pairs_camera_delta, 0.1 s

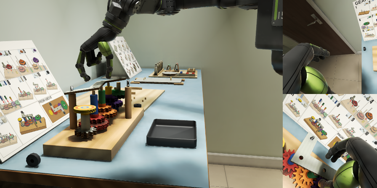R -126 -54 842, 10 98 18, -99 9 8, 46, tips 15 16 124, 23 77 126, 6 78 126, -10 41 66, -21 39 59. L 32 -280 543, 0 98 20, 93 -8 35, 96, tips 15 12 123, 21 -106 124, 4 -106 125, -13 -107 122, -28 -104 102. Base. Camera 1108, 0 -98 -20

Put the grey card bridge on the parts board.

R: position x=-3 y=+3 z=+4 rotation rx=-0.3 ry=-1.6 rz=-3.0 grip=+1 thumb thumb_x=+0 thumb_y=+0 thumb_z=+0 index index_x=+0 index_y=+0 index_z=+0 middle middle_x=+0 middle_y=+0 middle_z=+0 ring ring_x=+0 ring_y=+0 ring_z=-1 little little_x=+0 little_y=+0 little_z=-1 | L: position x=+0 y=+0 z=+0 | base forward=+0 left=+0 turn_left=+0.0
